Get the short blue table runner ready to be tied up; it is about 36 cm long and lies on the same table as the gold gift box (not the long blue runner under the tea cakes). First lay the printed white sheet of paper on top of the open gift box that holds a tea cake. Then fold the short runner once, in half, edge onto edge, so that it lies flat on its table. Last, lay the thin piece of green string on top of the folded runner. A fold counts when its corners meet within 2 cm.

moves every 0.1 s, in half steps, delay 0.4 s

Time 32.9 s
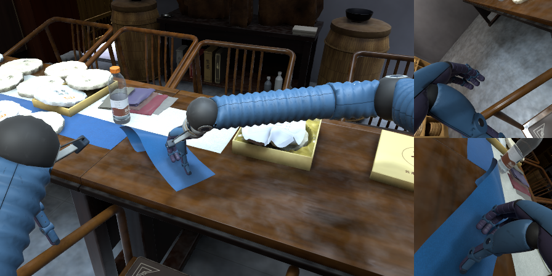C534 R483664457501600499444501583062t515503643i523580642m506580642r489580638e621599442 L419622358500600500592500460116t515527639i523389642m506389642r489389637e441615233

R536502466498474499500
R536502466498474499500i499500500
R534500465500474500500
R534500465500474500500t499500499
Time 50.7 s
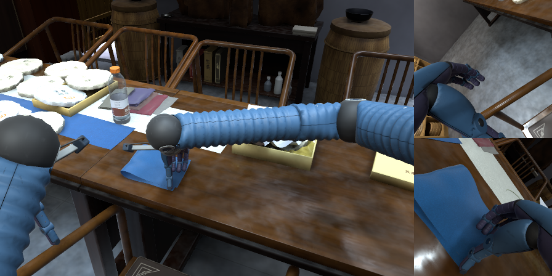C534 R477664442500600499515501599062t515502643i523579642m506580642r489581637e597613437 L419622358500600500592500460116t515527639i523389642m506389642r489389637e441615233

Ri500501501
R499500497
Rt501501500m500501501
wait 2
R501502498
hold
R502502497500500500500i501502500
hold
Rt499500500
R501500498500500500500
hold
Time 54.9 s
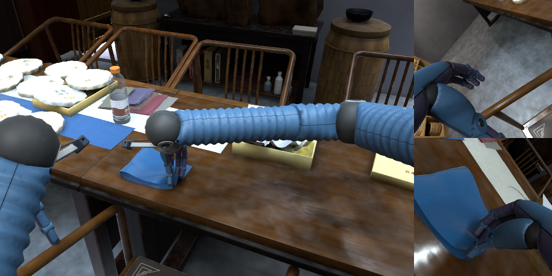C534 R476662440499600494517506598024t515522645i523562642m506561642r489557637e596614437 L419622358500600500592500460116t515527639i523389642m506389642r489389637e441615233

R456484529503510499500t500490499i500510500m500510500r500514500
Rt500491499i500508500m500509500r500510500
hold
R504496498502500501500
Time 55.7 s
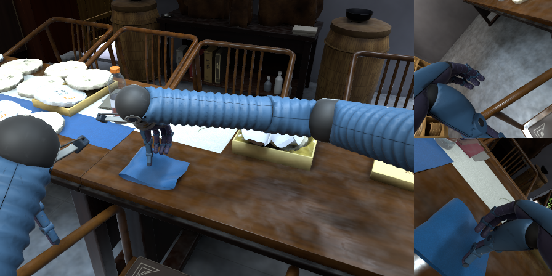C534 R464650450500600496531503595046t515511644i523572643m506573642r489573637e579612435 L419622359500600500591500460116t515527639i523389642m506389642r489389637e441615233

R465496518502504501500t500493499i500507500m500506500r500506500 L502496497
R440496531503506499500t500490499i500510500m500509500r500509500 L500496496
R419498539503508499500t500491499i500509500m500509500r500509500
R426518536504508500500e415498470
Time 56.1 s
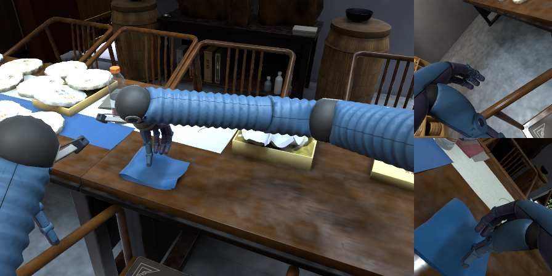C534 R463650450499600497531503595047t515511644i523572643m506573642r489574637e579612435 L419622358500600500592500460116t515527639i523389642m506389642r489389637e441615233

R452550524e445510475
R478562512e472520480
R494554501502500501500 L504496498
R501530498
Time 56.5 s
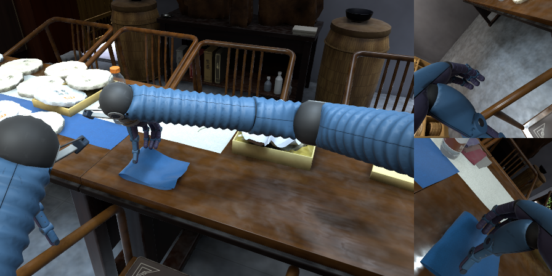C534 R452650456500600498535502594066t514501643i523582643m506582642r489583637e567612431 L419622358500600500592500460116t515527639i523389642m506389642r489389637e441615233

hold
R501500498i500501500
hold
hold
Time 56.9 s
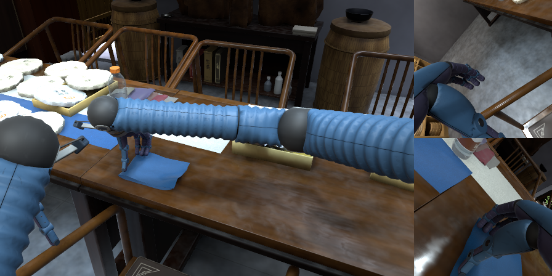C534 R445662460500600499537501593071t514498643i523584643m506585642r489585637e560614427 L419622358500600500592500460116t515527639i523389642m506389642r489389637e441615233

R503472499500498500500t501502500i501496500m500496500r500496500
R506442501500496500500t501506501i501493500m500493500r500493500
R520418513499494502500t500509501i500490500m500490500r500490500
R538414526499492502500t500510501i500495500m500495500r500495500e531464529
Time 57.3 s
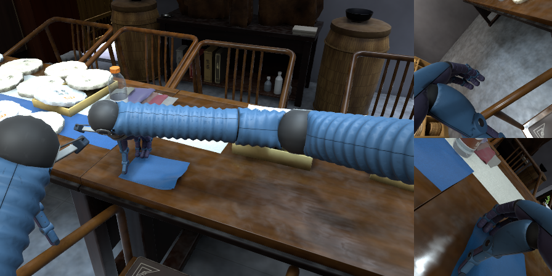C534 R445664460500600499537501593071t514498643i523584642m506585642r489585637e560615427 L419622358500600500592500460116t515527639i523389642m506389642r489389637e441615233

R561434543498490499500t500504500i500494500m500495500r500495500
R575462557498488499500t500504500m500496500r500497500
R585484565499488502500t500510501i499493498m500496499r500497500
R586492566499490502500t500501500i500499500m500499500
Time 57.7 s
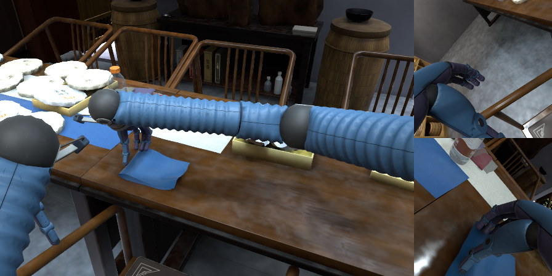C534 R446654462500600499535501594060t515503643i523578642m506578642r489579637e562612430 L419622359500600500591500460116t515527639i523389642m506389642r489389637e441615233

R587494564498492499500t500499500i500501500e582478523
R587494564498492499500e579472521
R586492566500492500500 L500496496
R586492566500492500500
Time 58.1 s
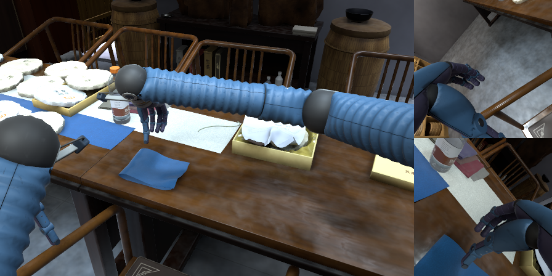C534 R461645473499600499527501596045t515511644i523571642m506572642r489574637e578606437 L419622358500600500592500460116t515527639i523389642m506389642r489389637e441615233

R587494564499492502500
R587496564499492502500
R586494566500490500500
R585496565500490500500
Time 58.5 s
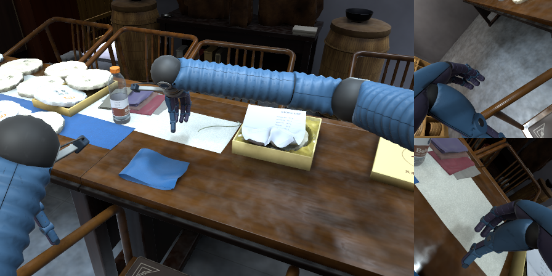C534 R480645488500600498520502598046t515511644i523572642m506572642r489573637e597600442 L419622358500600500592500460116t515527639i523389642m506389642r489389637e441615233

R582510561500492500500e558472501
R573524553500494500500e548476499
R550538536500496500500
R524542518
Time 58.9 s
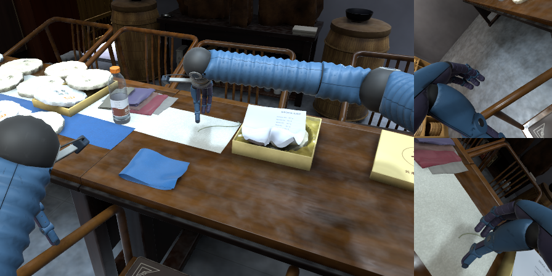C534 R498645502500600497514503599047t515511644i523572642m506572642r489573637e615594444 L419622358500600500592500460116t515527639i523389642m506389642r489389637e441615233

R508528503
R503506499
hold
hold
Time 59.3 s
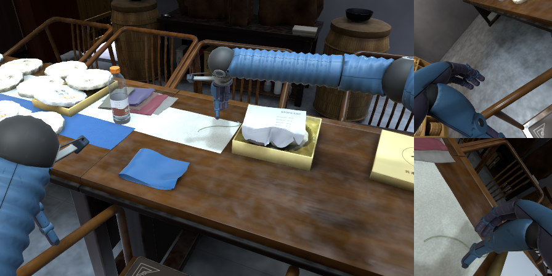C534 R513650514500600497509503600047t515511644i523572642m506572642r489573637e626589444 L419622358500600500592500460116t515527639i523389642m506389642r489389637e441615232

L501496498
hold
hold
R499494497
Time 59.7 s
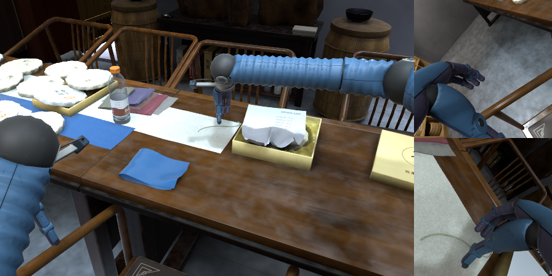C534 R514655515500600497509503600047t515511644i523572642m506572642r489573637e627589443 L419622358500600500591500460116t515527639i523389642m506389642r489389637e441615233

hold
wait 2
R501514498502498501500
R502532497502496501500
R502536497
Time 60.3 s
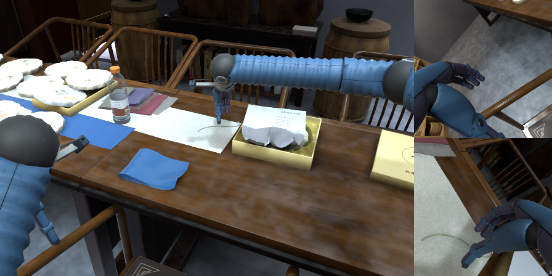C534 R514655515500600497509503600047t515511644i523572642m506572642r489573637e626590443 L419622358500600500592500460116t515527639i523389642m506389642r489389637e441615233

R501528498
R502520497 L500496496
R502512497
hold
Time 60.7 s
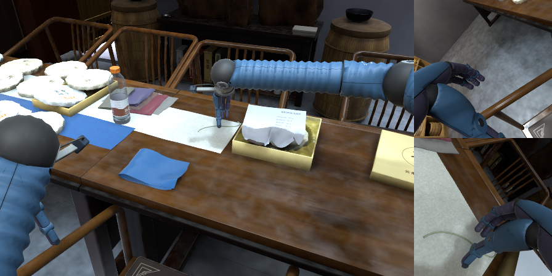C534 R514660515500600497507503600047t515511644i523572642m506572642r489573637e627591443 L419622358500600500592500460116t515527639i523389642m506389642r489389637e441615233

hold
hold
R499502497
R500504496
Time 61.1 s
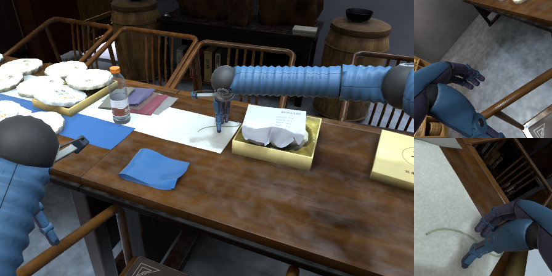C534 R514664515500600497507503600047t515510644i523572642m506572642r489573637e626592443 L419622358500600500592500460116t515527639i523389642m506389642r489389637e441615233

R500506496m501500500
Ri500500501
R500508496
Rm500500501
Rt500501500
hold
Ri500501501
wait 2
R500510496500500500500
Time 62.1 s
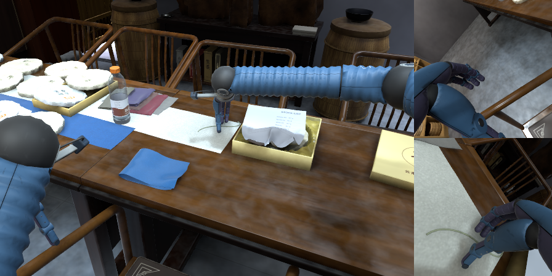C534 R514664515499600498507502600046t515510644i523572642m506572642r489573637e626593443 L419622358500600500592500460116t515527639i523389642m506389642r489389637e441615233

hold
hold
R502508497
Rm499501500
hold
R500508496t501502500i501502501
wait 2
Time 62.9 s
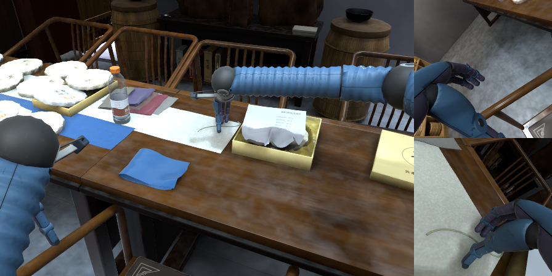C534 R514664515499600499507501600046t515510644i523571642m506572642r489573637e626593443 L419622358500600500592500460116t515527639i523389642m506389642r489389637e441615233

Rt500504500i500497500m501497500r500496500
Rt500505500i500495500m501495500r500495500
R500510496498500499500t500505500r500495500
Rt500505500i500495500m500495500r500495500
R502508497498500499500t500505500i500496500m500495500r500495500
Rt500505500i500496500m500495500r500495500
R501508498498500499500t500505500i500496500m500495500r500495500
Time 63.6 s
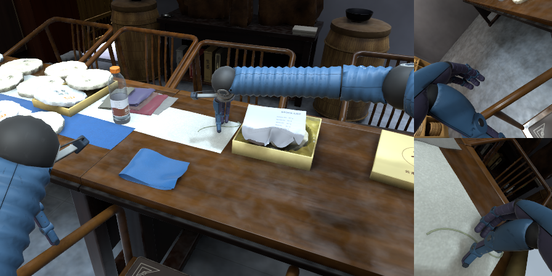C534 R514664515499600499507501600043t515512644i523570642m506570642r489570637e626593443 L419622358500600500592500460116t515527639i523389642m506389642r489389637e441615233

Rt500505500m500495500r500495500
R502508497498500499500t501505500i500497501m500496500r500495500
Rt501505500i500497501m500496500r500495500
R502510497t501505500i500497501m500496500r500495500
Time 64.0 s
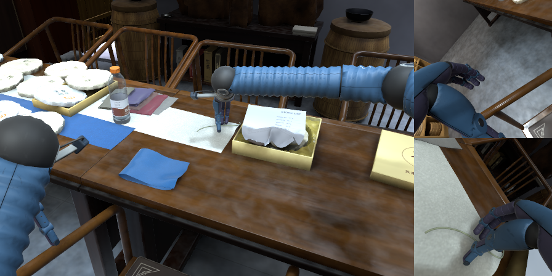C534 R514664515499600498507502600034t514515644i523565642m506564642r489564637e626593443 L419622358500600500592500460116t515527639i523389642m506389642r489389637e441615233

R502510497497500501500t500505500i500501500m500496500r500495500
Rt500505500m500495500r500495500
Rt500505500m500495500r500495500
Rt501500500r500495500
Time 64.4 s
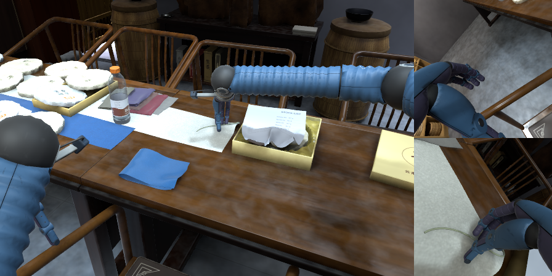C534 R514664515499600497507503600027t515519644i523562642m506559642r489558637e626593443 L419622358500600500592500460116t515527639i523389642m506389642r489389637e441615233

Rt501512500i499496499m500498499r500503500
R503508495498500499500t502525499i498490497m499495497
Rt502537497i498485495m499492496
R502508497t502535496i498487495m499490496r500499500
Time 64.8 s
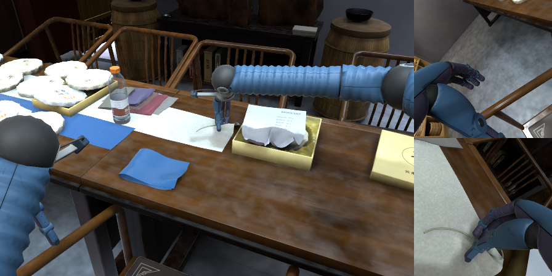C534 R513664515499600496507504600023t514520644i523561641m506555642r489552638e626593443 L419622358500600500592500460116t515527639i523389642m506389642r489389637e441615233

Rt502531495i499489497m500488497r500494500
hold
Rt503530495i499489497m500487497
Rt503532495i499489496r500497499
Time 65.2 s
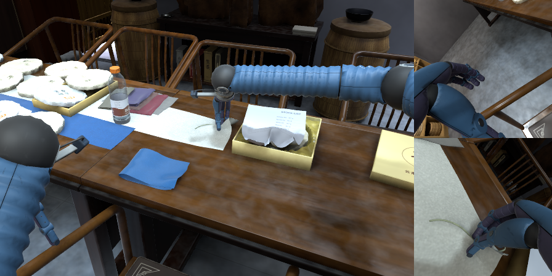C534 R513664515499600495507506600006t515532644i522552639m506553641r489555638e626593443 L419622358500600500592500460116t515527639i523389642m506389642r489389637e441615233

Rm499487496
R501496498497500501500i498489496r500498500
R503496499490500501500
R504494500481500500500t503532494m500486494r500498500
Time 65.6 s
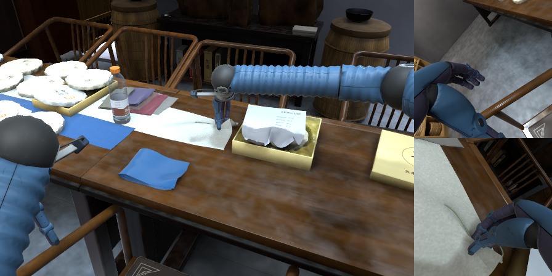C534 R513664515499600495507505600004t514532644i522550639m506552641r489549638e626593443 L419622358500600500592500460116t515527639i523389642m506389642r489389637e441615233

R503486502476500501500t503532494i498487494
R503476502473500502500t503531493i498486493m500487494r500497499
R502468504471500501500i498485493
R502470501474500500500m498486494r500498500
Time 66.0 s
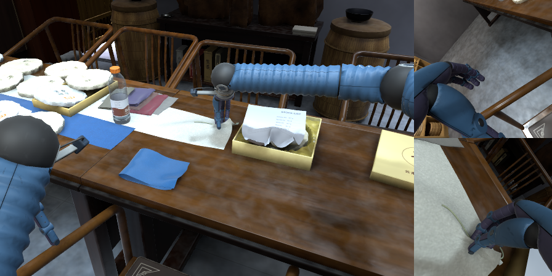C534 R513663515499600492507509599003t514534644i522550641m506553644r489547638e625593443 L419622358500600500592500460116t515527639i523389642m506389642r489389637e441615233

R502476501478500501500t503532494r500498500
R502480501485500502500t503532493i496484493m498485493r500498500
R501488498493500500500m500485493r500498500
Rt503532493
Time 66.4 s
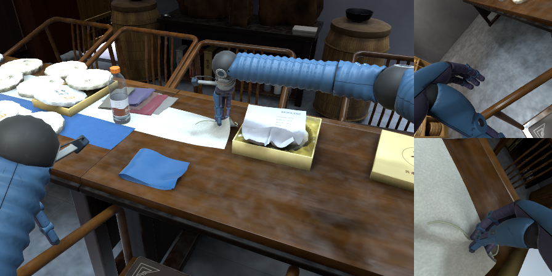C534 R514660515498596472507528596000t515536644i523550641m507550643r489545637e621593443 L419622358500600500592500460116t515527639i523389642m506389642r489389637e441615233

Rt503533493i495484493m500485493
hold
hold
R502490497
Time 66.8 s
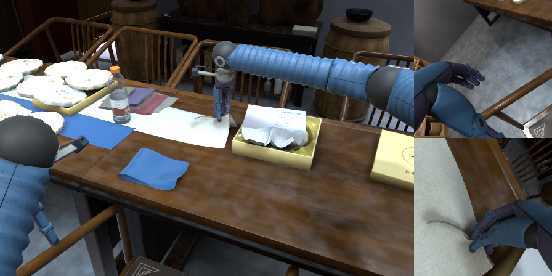C534 R514656515497592461507539592000t514536643i525549641m505549644r489543638e617594443 L419622358500600500592500460116t515527639i523389642m506389642r489389637e441615232

R502484497t502524496i497489495m498490495r500503500
R503482499t500505500i498499499m499500497r500509500
R501482498t500493500i499505500m499506498r501509499
R502482497t500491501i499506501m500507499r500509500
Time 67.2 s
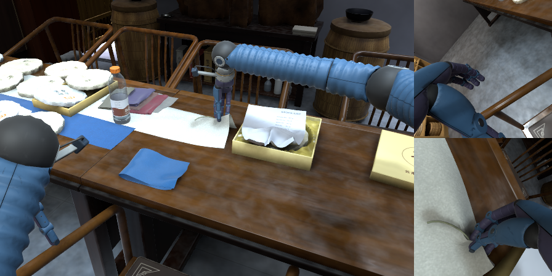C534 R513656515498592461507539592000t515536644i524549641m507548644r489542638e617594443 L419622358500600500592500460116t515527639i523389642m506389642r489389637e441615232

R502480497t500490500i500505500m500506499r500507500
R501480498t500494500m500503500
R499482497t500499500i500501500r500502500
Ri500499500m500499500
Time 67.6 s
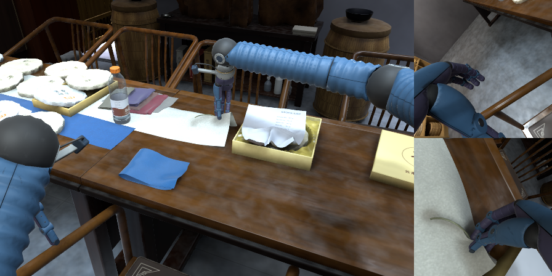C534 R514654515498592461507539592001t515536644i523552642m506551642r489550637e617593444 L419622358500600500592500460116t515527639i523389642m506389642r489389637e441615232

hold
Ri500499500
R502494497
Rt500498500i500502500m500502500r500502500
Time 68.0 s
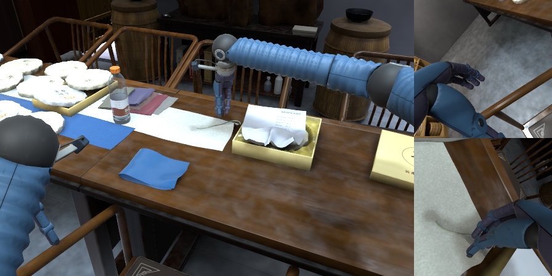C534 R514651515498592461507539592014t515528644i523557642m506556642r489556637e618592444 L419622358500600500592500460116t515527639i523389642m506389642r489389637e441615233

R497496493506494501500t500494500i500506500m500506500r500506500
R494500491513486501500t500491500i500509500m500509500r500509500
R490502489520480503500t500489500i500510500m500511500r500510500
R489502488524478503500t500488499i500511500m500511500r500511500
R490502486526476504500
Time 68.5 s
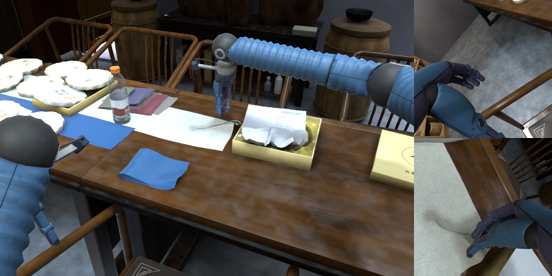C534 R514651515498592461506539592015t515527644i523556642m506556642r489557637e618592444 L419622358500600500592500460116t515527639i523389642m506389642r489389637e441615232

R490504486526474504500
R490504486524476503500
R490504486523478505500
R490504489518480504500t500497500
